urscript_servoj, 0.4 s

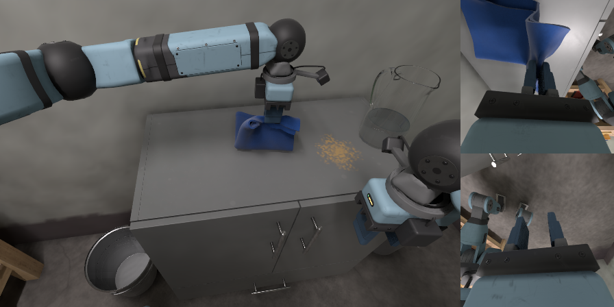R joints 73 34 -80 104 -103 94 -145, 559 -139 942, 0 0 -100, 56 -83 0, 36. L joints 73 22 -73 72 72 -95 -8, 715 139 944, 0 -1 -100, -82 -57 0, 9. Torso joints 281. Camera 290 -48 1291, 55 41 -73, 60 -80 0
servoj([1.2780, 0.5924, -1.4040, 1.8172, -1.8046, 1.6322, -2.5375]) # right
rq_move(156) # right
servoj([1.2737, 0.3772, -1.2679, 1.2645, 1.2544, -1.6594, -0.1389]) # left
rq_move(231) # left
set_torso([0.281])

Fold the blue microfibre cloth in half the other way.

servoj([1.2710, 0.3473, -1.2722, 1.1238, 1.2376, -1.6186, -0.2393]) # left
rq_move(236) # left
